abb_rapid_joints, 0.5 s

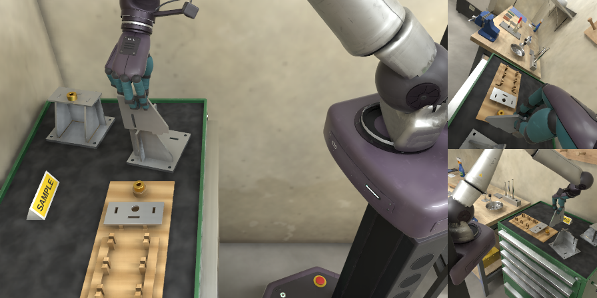R joints 25 47 -36 84 -119 -84 45, 458 -281 211, 2 2 -100, 55 83 3, 0, tips 15 37 124, 24 50 126, 6 51 125, -10 43 56, -22 42 51. Torso joints 902. Base. Camera 540 406 720, -26 -68 -69, -94 35 0
MoveAbsJ [25.3,46.7,-35.8,84.2,-119.0,-84.0,44.6], vmax, fine, tool0;
g_MoveTo 0.0;
Set_thumb [15.1,36.9,123.7];
Set_index [23.8,50.0,125.5];
Set_middle [6.5,51.1,124.8];
Set_ring [-10.5,43.2,55.6];
Set_little [-21.8,41.6,50.8];
Set_torso [902.4];
Set_base [0.0,0.0,0.0];

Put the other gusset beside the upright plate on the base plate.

MoveAbsJ [36.9,51.9,-37.2,77.4,-116.8,-88.4,41.2], vmax, fine, tool0;
Set_thumb [21.8,73.9,103.7];
Set_index [17.4,29.6,115.4];
Set_middle [4.6,34.4,114.1];
Set_ring [-10.3,42.7,55.6];
Set_little [-21.2,41.1,51.6];
Set_base [0.0,0.1,0.0];
